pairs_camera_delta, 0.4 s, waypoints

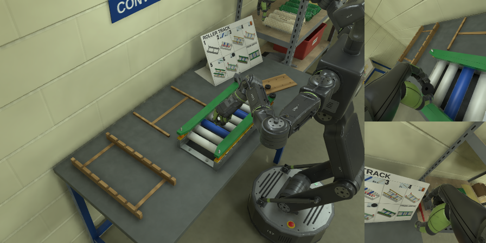R 438 -589 1757, 0 72 70, -19 -68 71, 34, tips 15 13 124, 15 81 126, 6 44 74, -10 40 66, -21 39 60. L 181 -2 1411, 0 71 70, 95 -22 22, 25, tips 16 -27 124, 24 -66 125, 6 -67 125, -10 -43 56, -22 -42 51. Base. Camera 1156, 0 -72 -70

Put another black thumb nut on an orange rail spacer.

R: position x=+0 y=+0 z=+0 grip=-1 thumb thumb_x=+0 thumb_y=+0 thumb_z=+0 index index_x=+0 index_y=+0 index_z=+0 middle middle_x=+0 middle_y=+0 middle_z=-1 ring ring_x=+0 ring_y=+0 ring_z=-1 little little_x=+0 little_y=+0 little_z=+0 | L: position x=-20 y=+80 z=-77 rotation rx=-0.2 ry=-14.3 rz=-14.2 grip=-15 thumb thumb_x=+1 thumb_y=-18 thumb_z=-5 index index_x=-1 index_y=+9 index_z=-2 middle middle_x=+0 middle_y=+10 middle_z=-3 ring ring_x=+0 ring_y=+0 ring_z=+0 little little_x=+0 little_y=+0 little_z=+0 | base forward=+0 left=+0 turn_left=+0.0
